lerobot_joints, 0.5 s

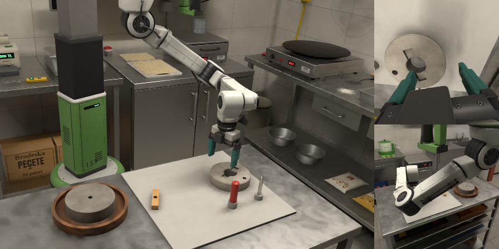R joints -64 55 89 98 -56 -95 57, 759 53 80, 0 0 -100, -100 -2 0, 94. Torso joints 555. Base. Camera 1466 -945 782, -60 67 -43, 72 69 7
{"j1.pos": -63.7, "j2.pos": 55.3, "j3.pos": 89.1, "j4.pos": 97.8, "j5.pos": -55.8, "j6.pos": -95.3, "j7.pos": 56.6, "grip.pos": 100, "t1.pos": 555.3, "forward.pos": 0.0, "left.pos": 0.0, "turn_left.pos": 0.0}

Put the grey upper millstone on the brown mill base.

{"j1.pos": -62.7, "j2.pos": 54.3, "j3.pos": 88.8, "j4.pos": 97.1, "j5.pos": -54.8, "j6.pos": -95.3, "j7.pos": 53.7, "grip.pos": 76, "t1.pos": 555.3, "forward.pos": 0.0, "left.pos": 0.0, "turn_left.pos": 0.0}
